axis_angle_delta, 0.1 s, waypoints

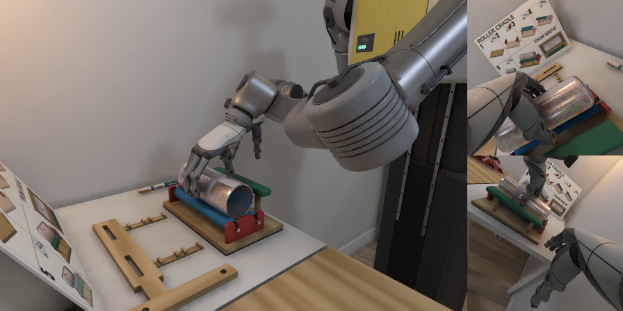R 369 -240 81, 9 3 -100, 93 34 10, 104, tips 9 -10 133, 25 112 135, 7 113 135, -11 113 131. L 517 -29 91, 1 -10 -100, -92 -39 3, 86, tips 10 0 133, 25 -102 135, 7 -102 135, -11 -103 131. Base. Camera 635 615 351, -25 -93 -28, -97 26 1

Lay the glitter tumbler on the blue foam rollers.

right position: 0.0 0.0 0.0
left position: 0.0 0.0 0.0; gripper: 8.3; thumb: 0.0 -0.3 0.0; index: 0.0 0.0 0.0; middle: 0.0 0.1 0.0; ring: 0.0 0.2 0.0
base: 0.1 0.0 0.0
